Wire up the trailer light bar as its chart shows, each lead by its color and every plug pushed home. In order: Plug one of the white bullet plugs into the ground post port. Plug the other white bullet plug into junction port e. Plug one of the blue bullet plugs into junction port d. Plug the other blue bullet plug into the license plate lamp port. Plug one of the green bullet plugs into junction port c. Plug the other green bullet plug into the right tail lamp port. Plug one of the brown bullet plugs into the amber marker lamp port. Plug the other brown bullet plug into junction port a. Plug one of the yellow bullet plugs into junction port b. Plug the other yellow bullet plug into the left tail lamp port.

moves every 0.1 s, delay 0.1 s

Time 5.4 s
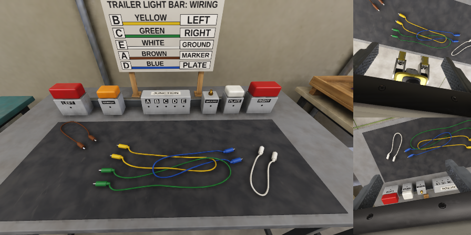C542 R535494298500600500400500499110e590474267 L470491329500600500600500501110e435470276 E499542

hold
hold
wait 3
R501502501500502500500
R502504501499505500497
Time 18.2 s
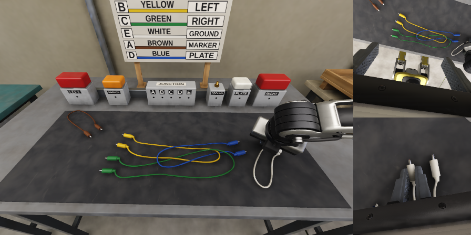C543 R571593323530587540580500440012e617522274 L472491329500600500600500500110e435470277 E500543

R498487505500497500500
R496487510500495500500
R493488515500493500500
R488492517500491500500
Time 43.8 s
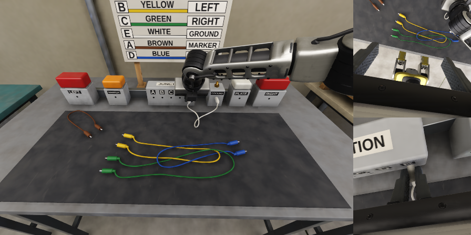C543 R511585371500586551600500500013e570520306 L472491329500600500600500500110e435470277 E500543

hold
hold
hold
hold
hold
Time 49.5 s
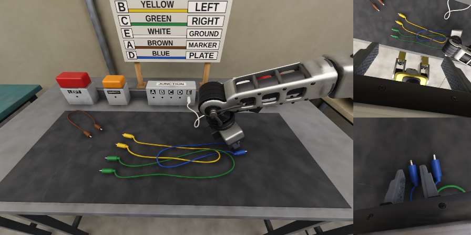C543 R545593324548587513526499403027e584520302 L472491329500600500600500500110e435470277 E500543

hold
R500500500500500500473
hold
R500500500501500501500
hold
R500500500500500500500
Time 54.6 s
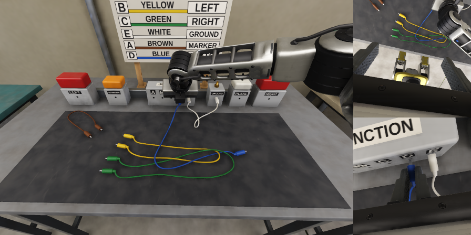C543 R501585369500586550600500500012e563521308 L472491329500600500600500500110e435470277 E500543

R500500502
R500500502
R500500503500501501500
R500500503
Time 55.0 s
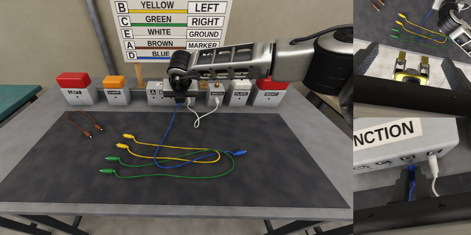C543 R501585369500587550600500499012e562521308 L472491329500600500600500500110e435470277 E500543

R500500504500500500500
hold
R500500505
R500500506
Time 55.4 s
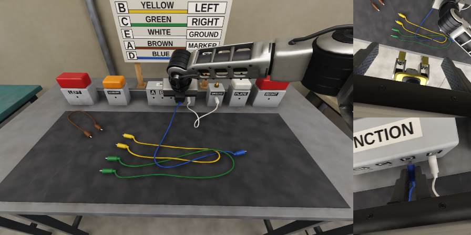C543 R501585370501587549600500499012e562521308 L472491329500600500600500500110e435470277 E500543

R500501506
R499501505
R500501506
R500501506
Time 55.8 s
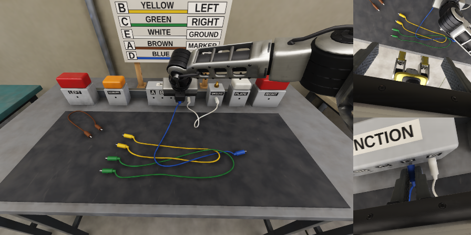C543 R501585371501587549600500499012e562521308 L472491329500600500600500500110e435470277 E500543

R500501506
R500501507
R500501508
hold
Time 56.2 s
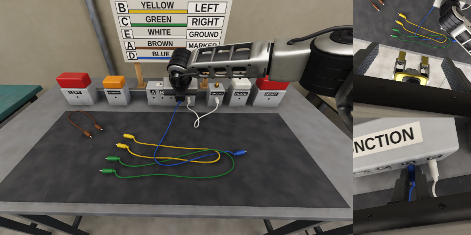C543 R502585371501587549600500499012e561521308 L472491329500600500600500500110e435470277 E500543

R500501506
R500501507
R500501508
hold
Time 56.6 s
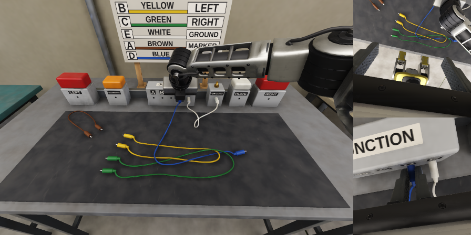C543 R502585372501587549600500499012e561522308 L472491329500600500600500500110e435470278 E500543

R500501509
hold
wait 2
R500501507
R500501505502500501500
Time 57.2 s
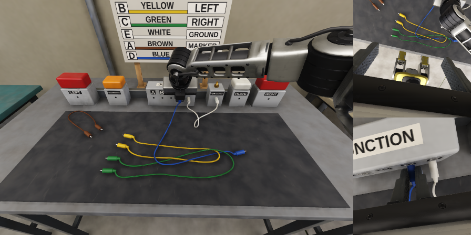C543 R502585372501587549600500499012e561522308 L472491329500600500600500500110e435470278 E500543

R499501503
R499501502
R499501501
R499501500
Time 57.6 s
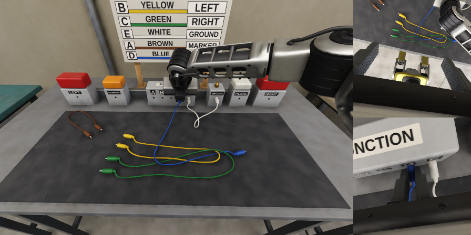C543 R502585371501587550600500499012e562521308 L472491329500600500600500500110e435470277 E500543

hold
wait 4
R499501499
R499501498
hold
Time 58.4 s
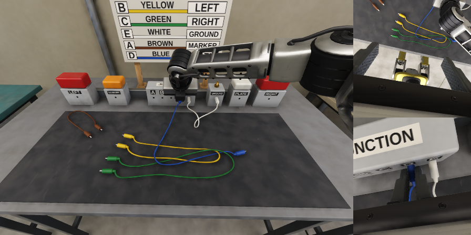C543 R502585371500586550600500499012e562521308 L472491329500600500600500500110e435470277 E500543

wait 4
R500500500500500500500
hold
hold
hold
R499500499499500500515
R499501498499499500512
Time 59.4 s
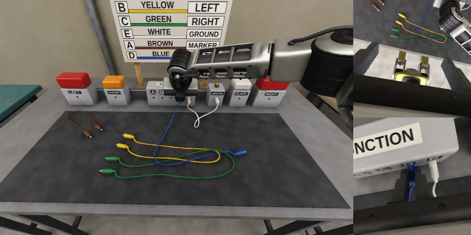C543 R501585371500587550600500499020e562521308 L472491329500600500600500500110e435470277 E500543

hold
hold
hold
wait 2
R501495498
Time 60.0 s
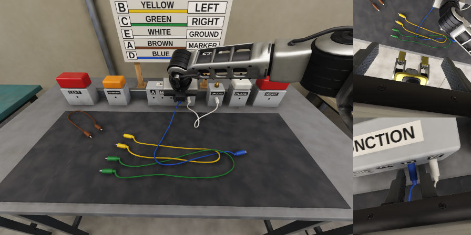C543 R501585371500587550600500500024e562521308 L472491329500600500600500500110e435470277 E500543

R501489496
R500482493
R500480489500501500500
R503487479500503500500
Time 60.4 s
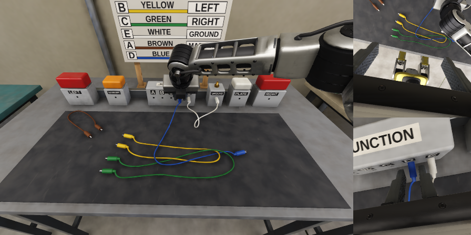C543 R502579368500587550600500499024e564517307 L472491329500600500600500500110e435470277 E500543

R506496469500505500500
R512500465500510500500
R518502466500514500500
R520503469499516500500
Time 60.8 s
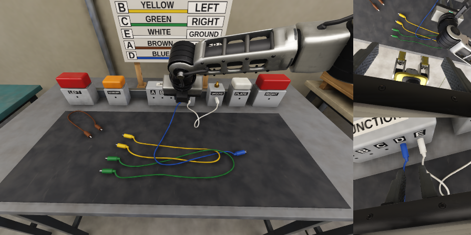C543 R505577355505586550599501488024e570514305 L472491329500600500600500500110e435470277 E500543

R521503472499517499500
R521504475499517499500e506494497
R521504477500517500503
R521503479500517500500
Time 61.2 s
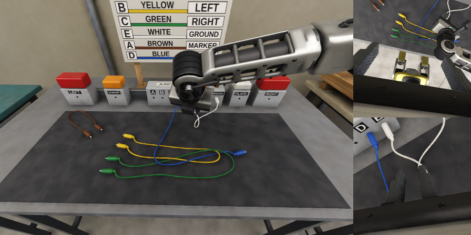C543 R514578343518587547593501464024e574512304 L472491329500600500600500500110e435470277 E500543

R521503480499517500500
R520504482499517500500
R520505482500517499500
R521505482500517499500
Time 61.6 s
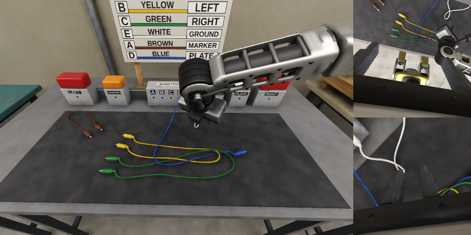C543 R524580334529587541581501441027e577512303 L472491329500600500600500500110e435470277 E500543

R520504482500517500500
R520504483499517500500
R520505483499517500500
R520506483500517500500
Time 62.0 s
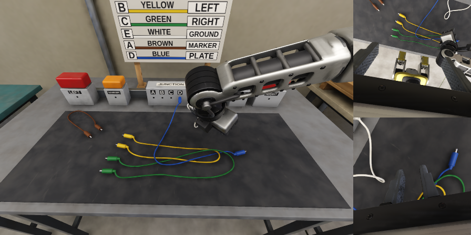C543 R533582327538587532563500422027e581514302 L472491329500600500600500500110e435470277 E500543

R520507483500517500500
R520507483499517499500e508502497
R519506484500516499500
R517504486500514500500
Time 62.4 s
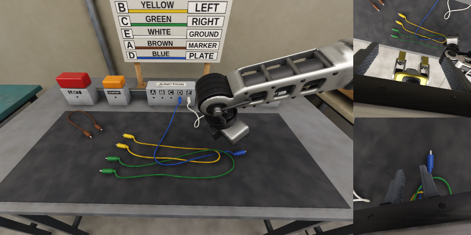C543 R541585319546587521541500409027e585515300 L472491329500600500600500500110e435470277 E500543

R514504488500512500503
R510503492500509500500
R506502495499506500500
R503501497499503500500
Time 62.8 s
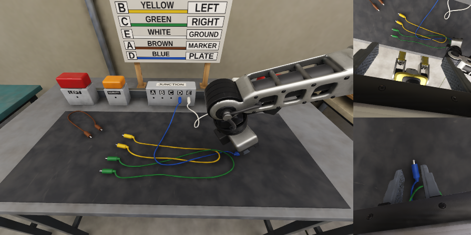C543 R547586315548587513525501403030e589517299 L472491329500600500600500500110e435470277 E500543

hold
hold
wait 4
R500502501
R500504501
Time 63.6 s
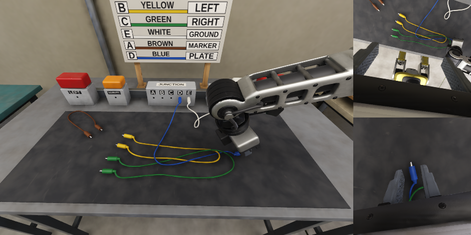C543 R547587314548587512524500403030e589517299 L472491329500600500600500500110e435470277 E500543

R500505501
R500505501
R501506501
R501506500
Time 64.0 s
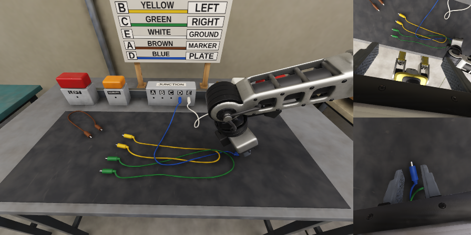C543 R547589315548587512524500403030e589518299 L472491329500600500600500500110e435470277 E500543

R500506500
R499505501
R500505501
R500506500501499500500
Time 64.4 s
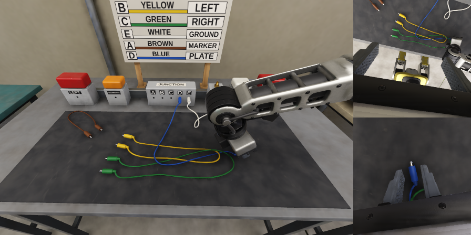C543 R548591315548587512524500403030e588520299 L472491329500600500600500500110e435470277 E500543

R500506500
R500505501500500500497
R500503501500500500497
R500502500
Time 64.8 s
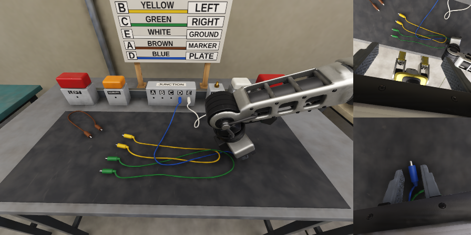C543 R548594315548587513524501403027e588521300 L472491329500600500600500500110e435470277 E500543

hold
hold
hold
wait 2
R500500500499500500473
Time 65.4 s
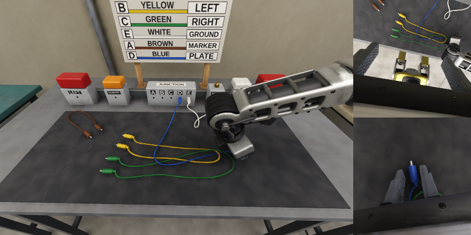C543 R548594315548587513524501403027e588521300 L472491329500600500600500500110e435470277 E500543

hold
hold
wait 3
R500496501
R500492501500499500500
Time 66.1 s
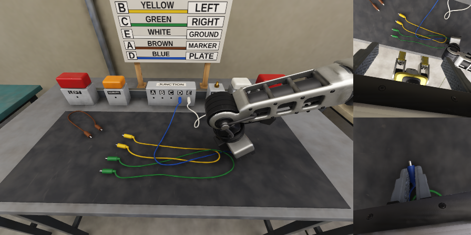C543 R548594315548587512524500403012e588521300 L472491329500600500600500500110e435470277 E500543

R501487502500498500500
R502485503500496500500
R505486506500492499500
R509488510500487499500
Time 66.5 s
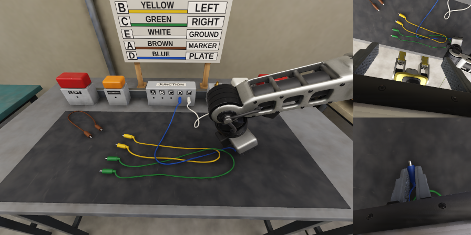C543 R548588316548587515529500404012e590517298 L472491329500600500600500500110e435470277 E500543

R513492513500485500500
R514495514501484500500
R514497513500483500500e517494486
R513497513500483500500
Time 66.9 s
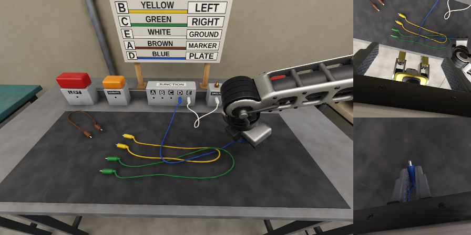C543 R554585322543586525551500414012e598515292 L472491329500600500600500500110e435470277 E500543

R513498513500483500500
R512499514500483500500
R510499515500484500500
R509499516501484500500
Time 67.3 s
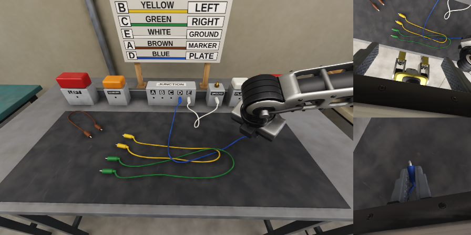C543 R559584328535587535571500430012e605515286 L472491329500600500600500500110e435470277 E500543

R507500517501483500500
R504500517500483500500
R502500517500483500500
R502500517500483500500
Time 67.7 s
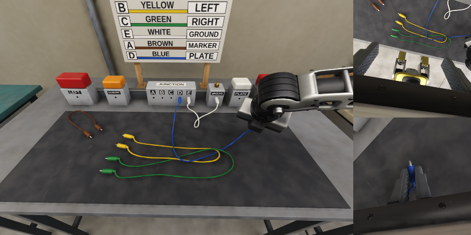C543 R562584335525587543587500450012e610516281 L472491329500600500600500500110e435470277 E500543

R502500517500483500500e506499492
R501500517500483500500
R501500518500484500500
R501501520500484501500
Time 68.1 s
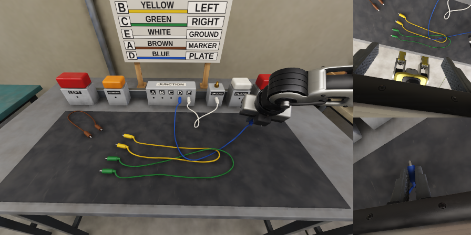C543 R562584343513587548597499474012e613517278 L472491329500600500600500500110e435470277 E500543

R500500522500484501500
R500499524501485500500
R499500525501490500500
R499501525500495500500
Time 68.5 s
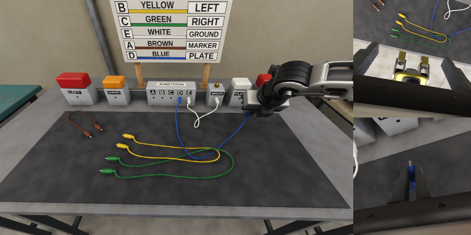C543 R562584353502586550600500496012e612518279 L472491329500600500600500500110e435470277 E500543

R500501522
R500501518500499500500e491498510
R500501513
R501501509
